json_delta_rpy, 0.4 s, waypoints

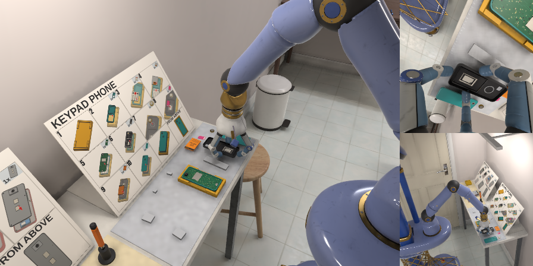R 502 -103 830, 1 0 -100, 100 -1 1, 53, tips 0 -35 138, 30 17 138, -30 17 137. Base. Camera 264 512 1467, 37 -66 -65, -88 -48 -1

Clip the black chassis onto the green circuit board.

{"arm": {"position": {"x": -1.0, "y": 79.5, "z": 9.2}, "rotation": {"roll": 0.1, "pitch": 0.1, "yaw": 0.0}, "grip": 0.27, "thumb": {"thumb_x": 0.0, "thumb_y": 1.6, "thumb_z": 0.2}, "index": {"index_x": -4.8, "index_y": -1.5, "index_z": -1.3}, "middle": {"middle_x": 4.4, "middle_y": -2.1, "middle_z": -1.9}}, "base": {"forward": 0.0, "left": 0.2, "turn_left": 0.0}}
